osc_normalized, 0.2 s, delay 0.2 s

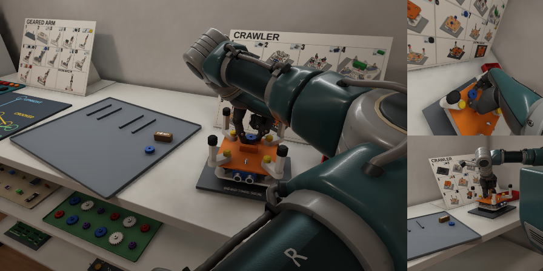R 591 16 79, 1 0 -100, 83 -56 1, 11, tips 15 28 124, 15 64 125, 6 45 62, -10 42 56, -22 42 51. Camera 171 -230 377, 62 59 -53, 68 -73 -1

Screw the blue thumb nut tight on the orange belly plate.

[0.006, -0.003, 0.009, -0.003, 0.001, 0.699, 0.67, -0.003, -0.019, 0.002, -0.002, 0.016, 0.002, 0.000, 0.000, 0.000, 0.000, 0.000, 0.000, 0.000, 0.000, 0.000]
